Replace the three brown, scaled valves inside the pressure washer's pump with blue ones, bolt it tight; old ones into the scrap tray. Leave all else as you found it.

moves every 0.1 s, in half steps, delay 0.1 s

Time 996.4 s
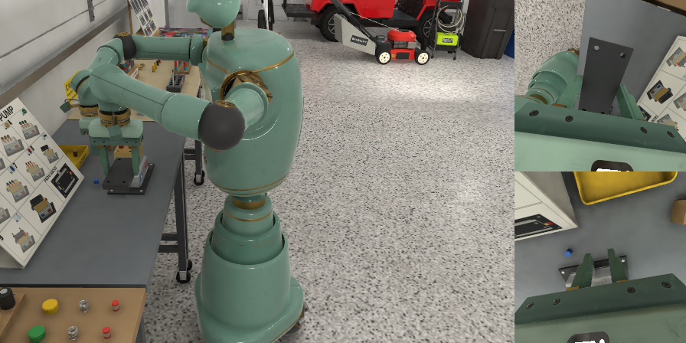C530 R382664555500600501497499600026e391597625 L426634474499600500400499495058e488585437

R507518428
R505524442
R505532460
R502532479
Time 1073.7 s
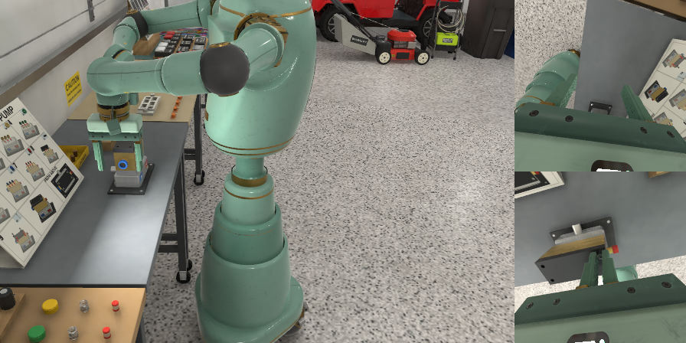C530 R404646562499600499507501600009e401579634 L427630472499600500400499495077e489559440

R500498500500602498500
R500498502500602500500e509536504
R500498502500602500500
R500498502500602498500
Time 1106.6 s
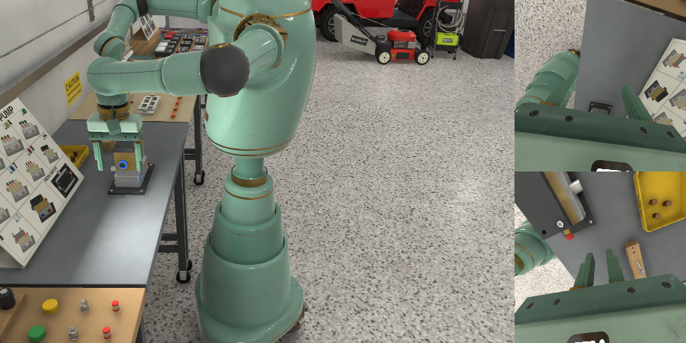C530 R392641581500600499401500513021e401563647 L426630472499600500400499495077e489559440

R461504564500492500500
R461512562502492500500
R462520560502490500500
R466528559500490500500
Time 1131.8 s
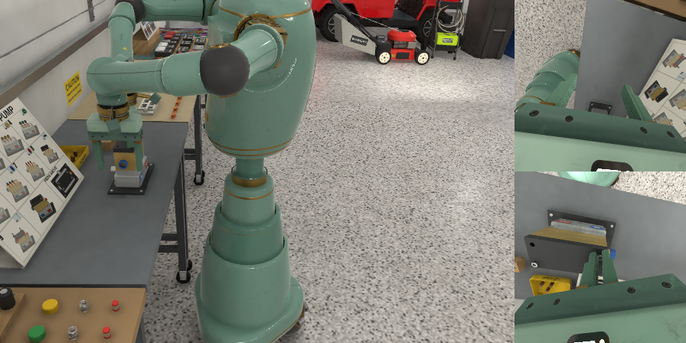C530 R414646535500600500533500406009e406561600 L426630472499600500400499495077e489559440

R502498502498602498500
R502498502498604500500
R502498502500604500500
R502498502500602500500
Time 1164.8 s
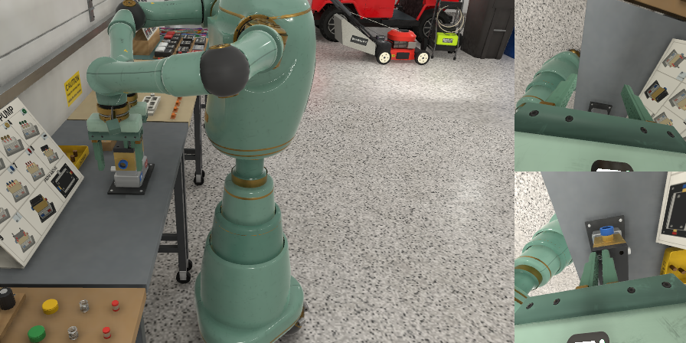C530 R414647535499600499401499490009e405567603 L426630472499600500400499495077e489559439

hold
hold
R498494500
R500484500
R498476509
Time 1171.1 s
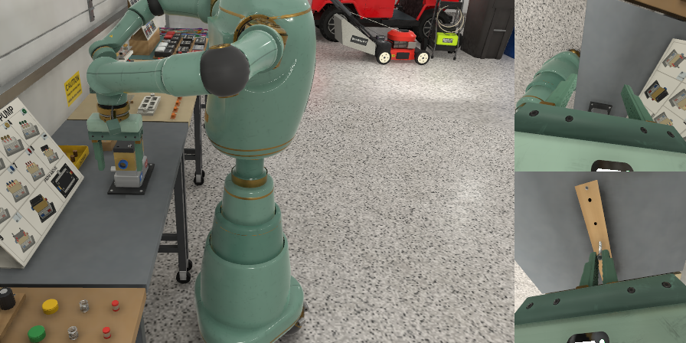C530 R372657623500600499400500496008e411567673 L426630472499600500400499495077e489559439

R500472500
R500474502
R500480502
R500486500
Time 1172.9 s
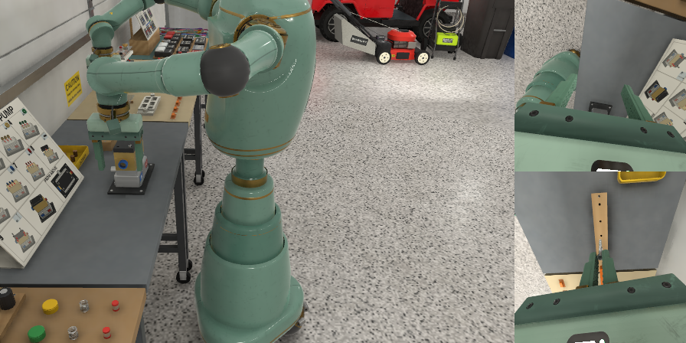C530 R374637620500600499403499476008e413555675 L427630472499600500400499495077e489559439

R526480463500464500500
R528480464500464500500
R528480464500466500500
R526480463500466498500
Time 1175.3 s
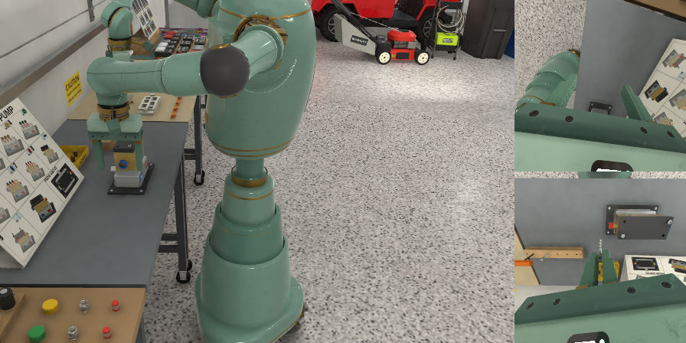C530 R403619576501600501529501404008e404540644 L426630472499600500400499495077e489559439

R523504469500466500500
R521502472500466500500
R521502470500464500500
R521504470500464500500
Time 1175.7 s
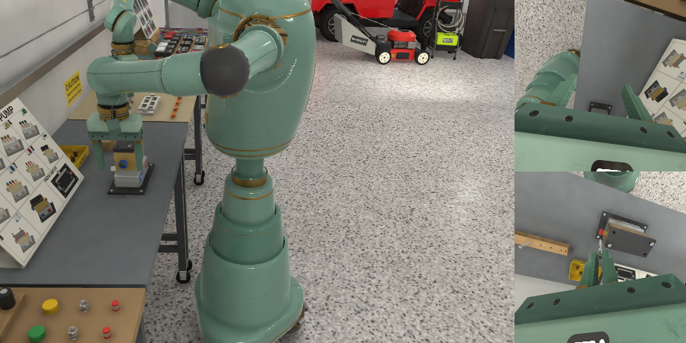C530 R408620569502600501554500416008e403540637 L426630472499600500400499495077e489559439

R521504470500466500500
R519504474498470500500
R513512485498482500500
R505520495
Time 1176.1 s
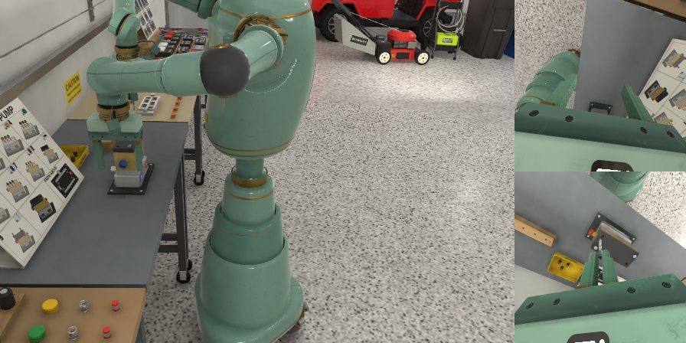C530 R412621562501600502574500433008e403540629 L426630472499600500400499495077e489559439

R500516500
R500508500
R500504502
R500502502
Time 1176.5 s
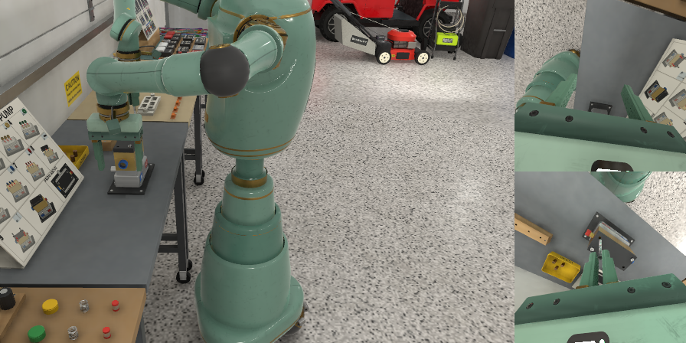C530 R412624562501600501576500434008e403542628 L426630472499600500400499495077e489559439

hold
hold
R502504502
R505506505
R505506503
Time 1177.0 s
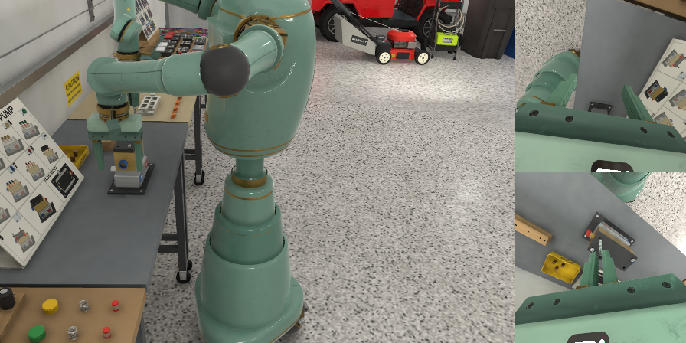C530 R412625562501600501575500434008e403543628 L426630472499600500400499495077e489559439

R502504502
R500504502
hold
hold
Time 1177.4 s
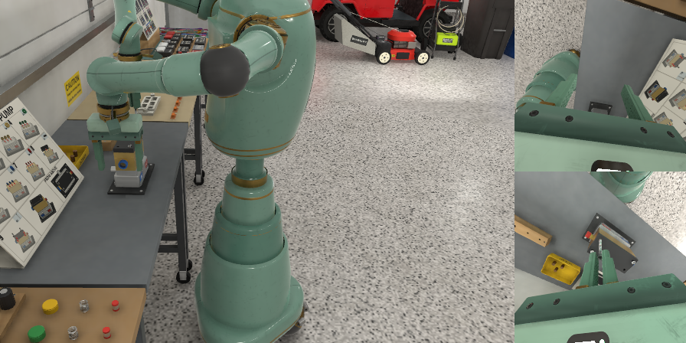C530 R413626562501600501575500434008e402544628 L426630472499600500400499495077e489559439

hold
R500500500
R500502500
R502504500
R502504500
R500504500
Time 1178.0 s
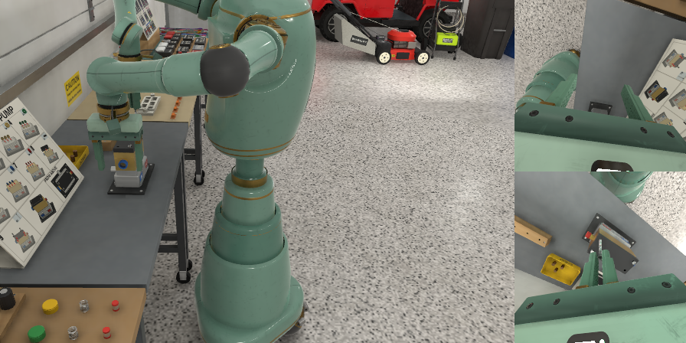C530 R413627562501600501575500434008e402544628 L426630472499600500400499495077e489559439

R500504500
R500504500
R502506502
R502510502
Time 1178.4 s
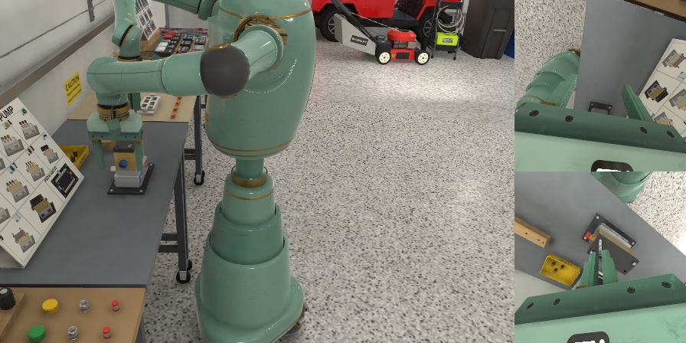C530 R413628562501600501575500434008e402545628 L426630472499600500400499495077e489559439

R500510500
R500510500
R500512502
R500510502
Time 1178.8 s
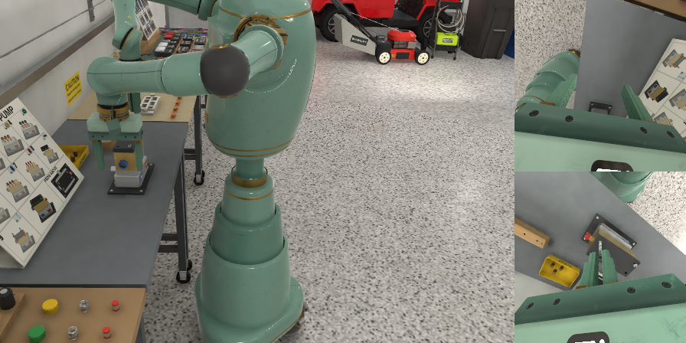C530 R413631562501600501575500434008e402546627 L426630472499600500400499495077e489559439

R502510502
R502510500
R502510500
R502510500
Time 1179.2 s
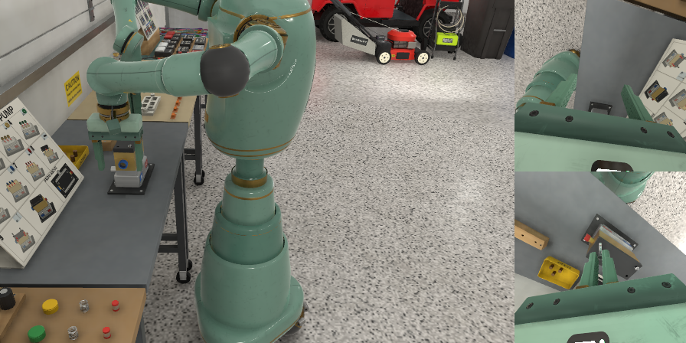C530 R413633563501600501575500434008e401548627 L426630472499600500400499495077e489559439

R502510500
R500510500
R500510500
R500510500
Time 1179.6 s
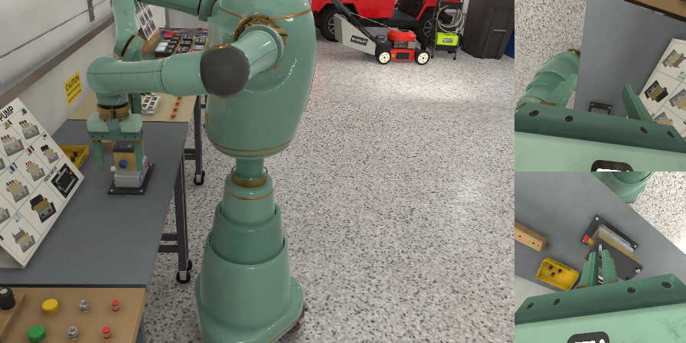C530 R413636562501600501575500434008e401549626 L426630472499600500400499495077e489559439

R500510502
R500510502
R500510500
R500510500
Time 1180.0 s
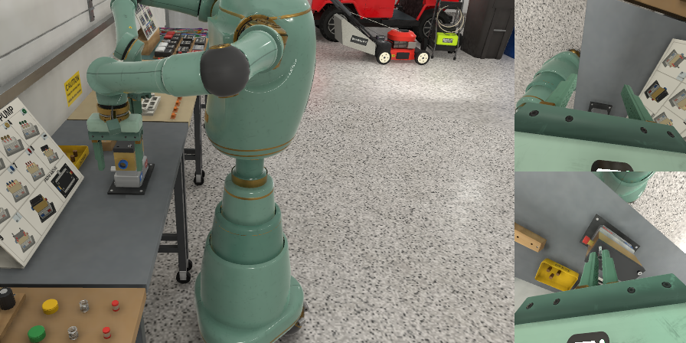C530 R413638562501600501575500434008e401551626 L426630472499600500400499495077e489559439

R500510502
R500510502
R500510500
R500510500
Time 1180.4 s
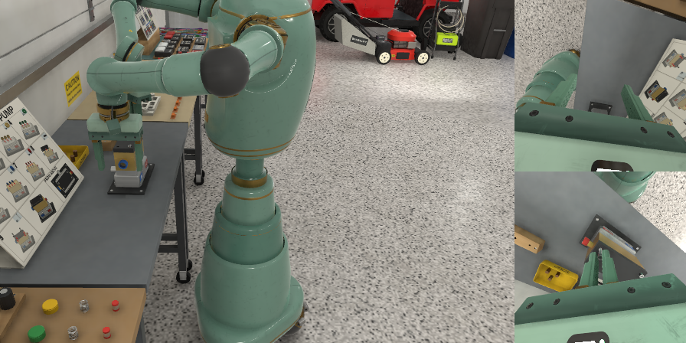C530 R413641563501600501575500434008e401552625 L426630472499600500400499495077e489559439

R500510500
R502510500
R502510500
R500510500
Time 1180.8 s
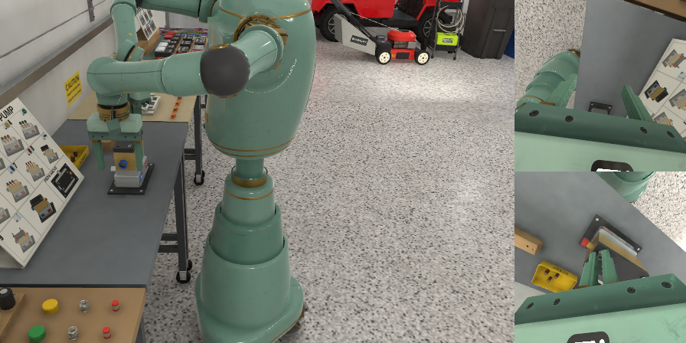C530 R413643562501600501575500434008e400554625 L426630472499600500400499495077e489559439

R500510500
R500510500
R502508502
R502504502
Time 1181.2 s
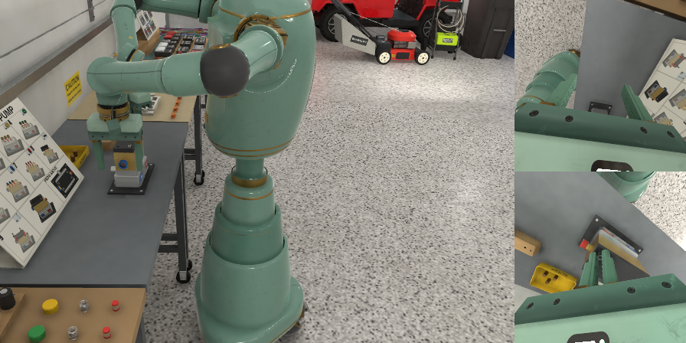C530 R413645562501600501575500434008e400555624 L426630472499600500400499495077e489559439

R500498500
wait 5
R500500500500500502505
hold
hold
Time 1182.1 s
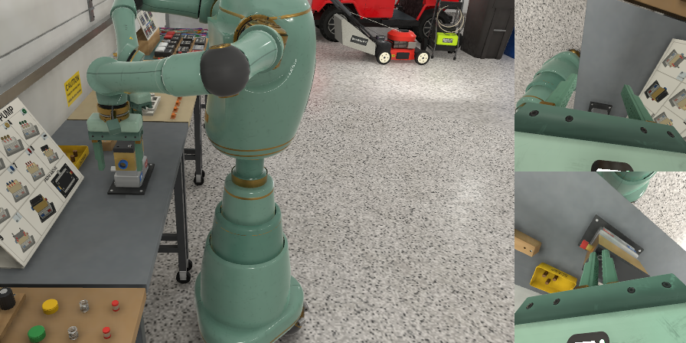C530 R413646562501600501575500434009e400555624 L426630472499600500400499495077e489559439

hold
hold
R500500500500510500500
R500500500500526500500
R500500500498544500500
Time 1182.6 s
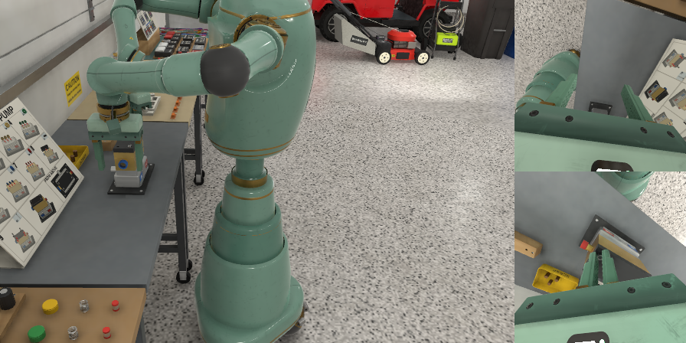C530 R413646562500600502571501430009e400556624 L427630472499600500400499495077e489559439

R500502500498564500500
R500502500500576500500
R500500500500580500500
R500500500500580500500
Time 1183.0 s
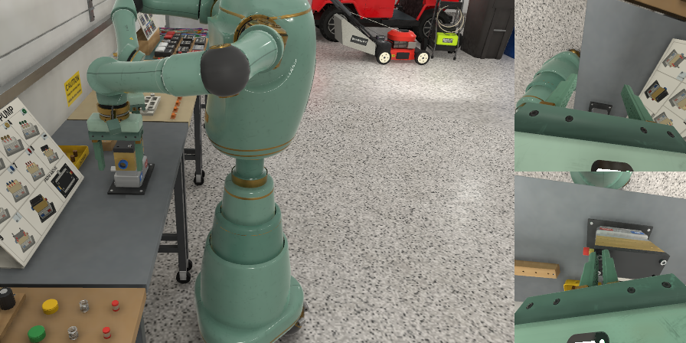C530 R413646562501600501529501404009e400558625 L427630472499600500400499495077e489559439

R500502500500580500500
R500502500498580502500
R500500500498578502500
R500500500500578500500
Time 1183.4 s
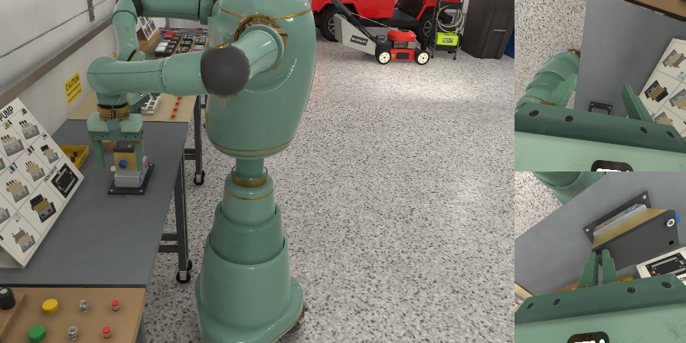C530 R413646562500600500469500405009e400562627 L427630472499600500400499495077e489559439

R500502500500580500500
R500502500498580500500
R500500500498580500500
R500500500500580500500
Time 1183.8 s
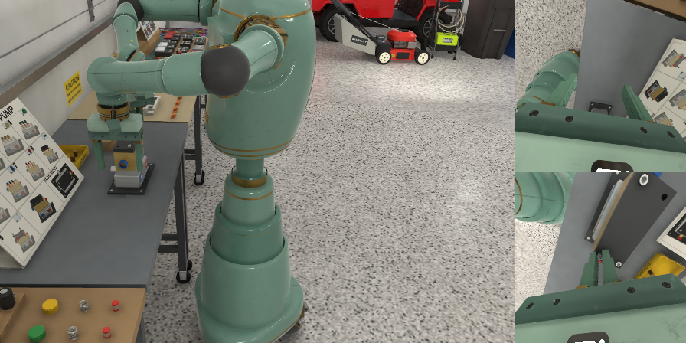C530 R413646562500600500420500440009e399566629 L427630472499600500400499495077e489559439

R500502500500580500500
R500502500500580500500
R500500500500578500500
R500500500500578502500
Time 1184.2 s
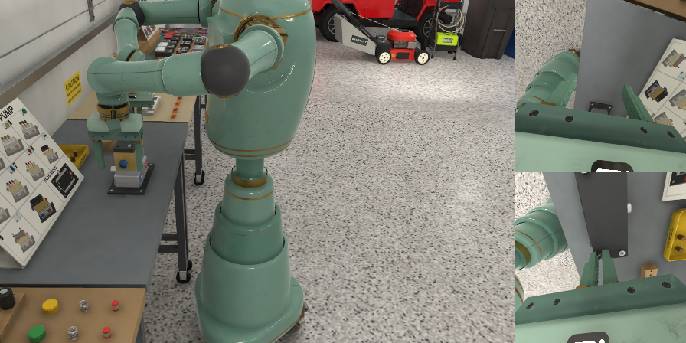C530 R413646562500600500400500497009e400570630 L427630472499600500400499495077e489559439

R500502500500580502500
R500502500498580500500
R500500500498580500500
R500500500500580500500
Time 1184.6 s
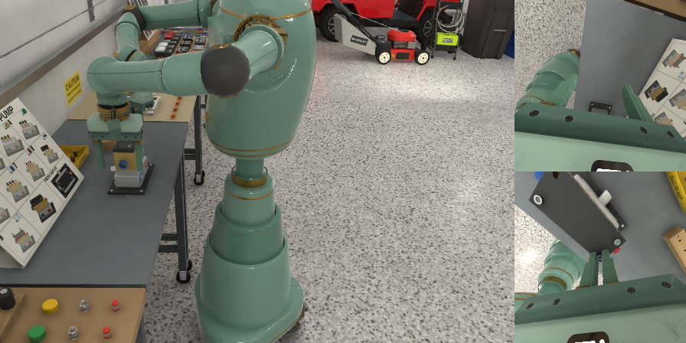C530 R413646562499600500416500555009e400575632 L427630472499600500400499495077e489559439

R500502500500580500500
R500502500500580502500
R500500500500578502500
R500500500500578500500
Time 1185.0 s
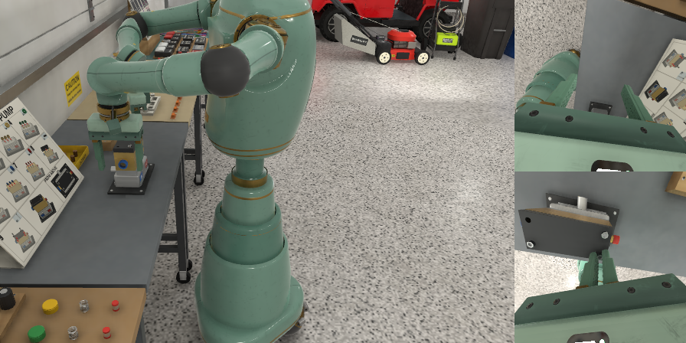C530 R413646562499600500463499593009e401580633 L427630472499600500400499495077e489559439

R500502500498580500500
R500502500498580500500
R500500500500578500500
R500500500500578500500
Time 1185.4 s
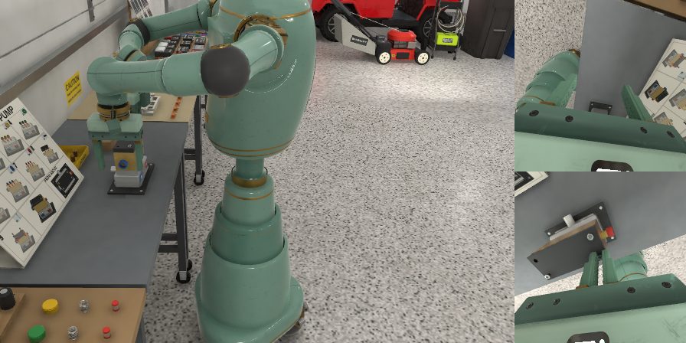C530 R413646562499600500523500597009e402586634 L427630472499600500400499495077e489559439

R500502500500580500500
R500502500500580500500
R500500500500580500500
R500500500500580500500
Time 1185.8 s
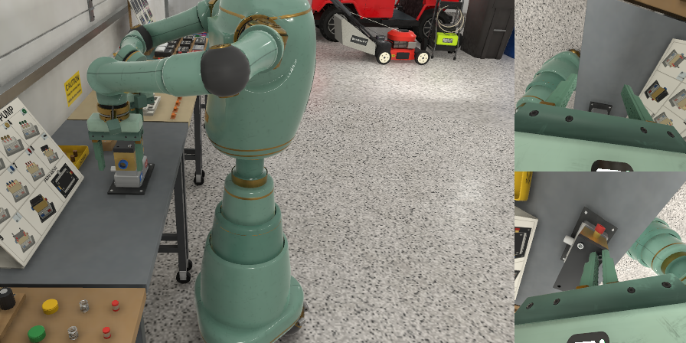C530 R413646562499600501574500567008e404591634 L427630472499600500400499495077e489559439

R500502500500578500500
R500502500500570500500
R500500500500554500500
R500500500500534500500
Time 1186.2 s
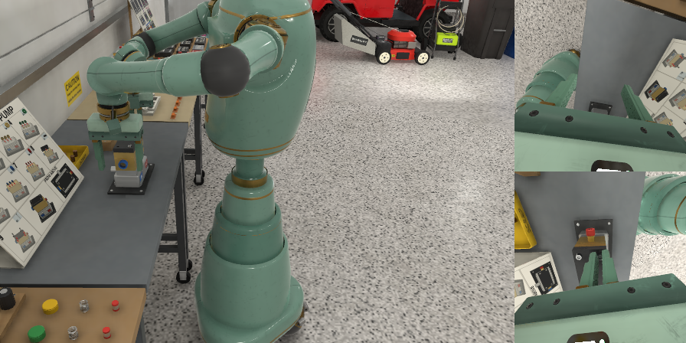C530 R413646562500600502599500517008e406596634 L427630472499600500400499495077e489559439

hold
hold
hold
R500500500500500502515
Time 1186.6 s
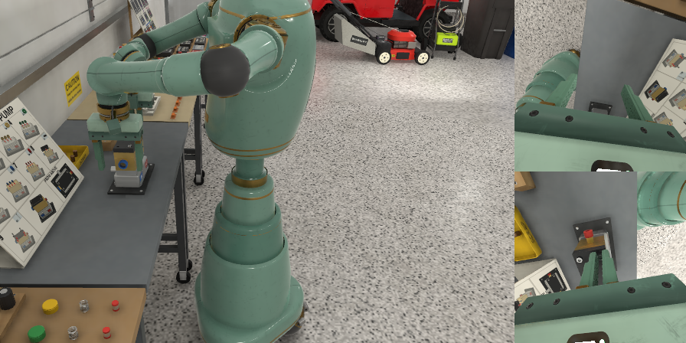C530 R413646562500600502600500507008e407598634 L427630472499600500400499495077e489559439

R500500500500500502509
hold
hold
R502500502500488500500
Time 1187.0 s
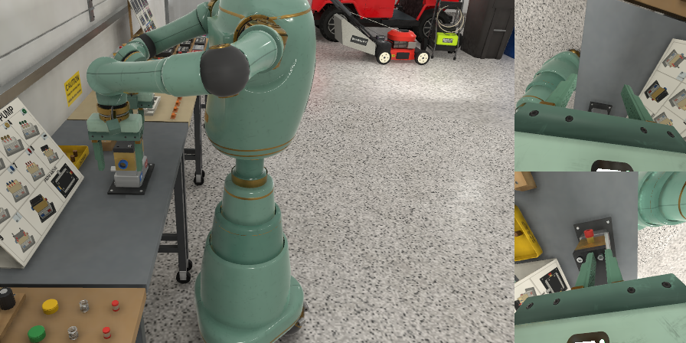C530 R413646562499600502600500507017e407598634 L426630472499600500400499495077e489559439

R502500502500468498500e488472502
R500500500500442498500e480450502
R500498500500416500500e482450499
R502498502500402500500
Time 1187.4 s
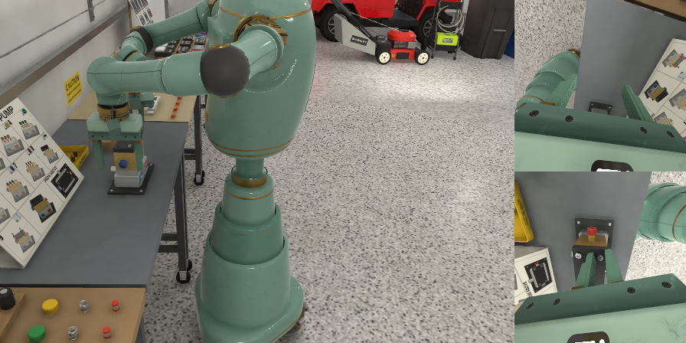C530 R413646562499600502592500539017e404592634 L426630472499600500400499495077e489559439

R502498502500398498500
R500498500500398498500
R500498500500398500500
R500498500500398500500
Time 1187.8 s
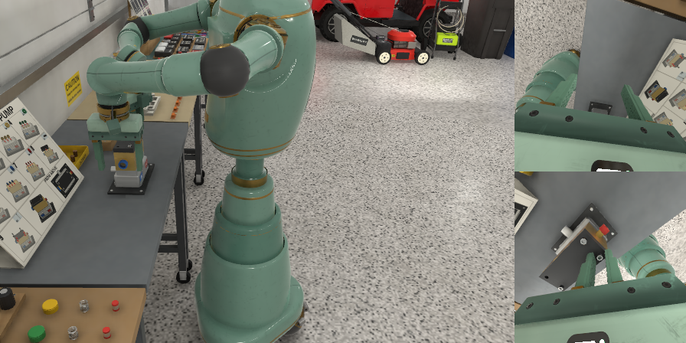C530 R413646562499600501538499592017e402584633 L426630472499600500400499495077e489559439

R500500500500398500500
R500500500500398498500
R502498502500398498500
R500498502500398500500
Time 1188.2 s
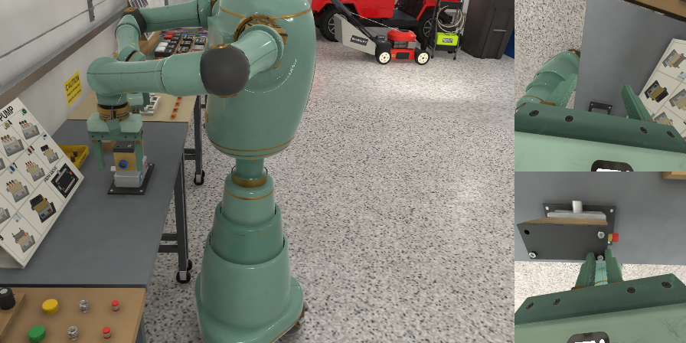C530 R413646562499600500462499592017e400577632 L426630472499600500400499495077e489559439

R500500500500396500500
R500500500500398500500e499480494
R500498500500398498500e499484496
R502498500500398498500
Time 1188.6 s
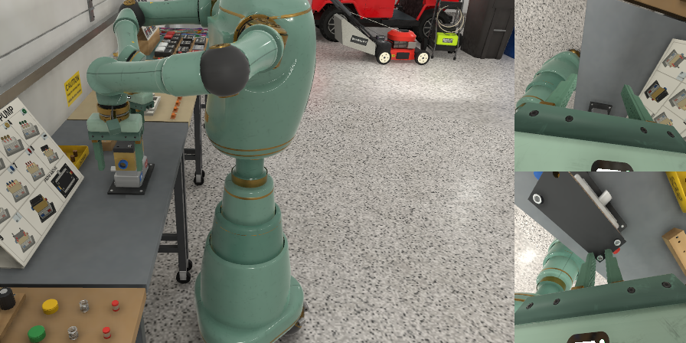C530 R413646562499600500408499538017e400571630 L426630472499600500400499495077e489559439

R502498500500398500500
R500498500500396500500
R500498500500398500500
R500500502500398500500
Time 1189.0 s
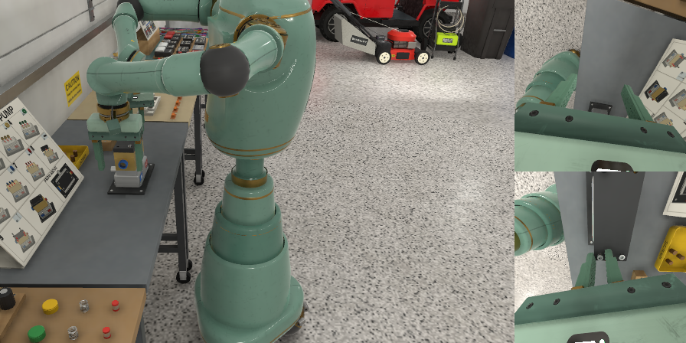C530 R413646562500600500408500461017e399565628 L426630472499600500400499495077e489559440

R502500502500398498500
R500498500500398498500
R500498500500398500500
R500500500500396500500
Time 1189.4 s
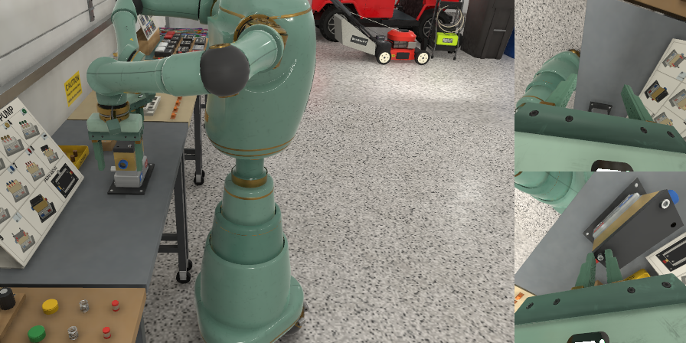C530 R413646562501600500462500408017e400560626 L426630472499600500400499495077e489559439

R502500502502396500500
R500498502502398500500
R500498500500398500500
R502498500500410500500
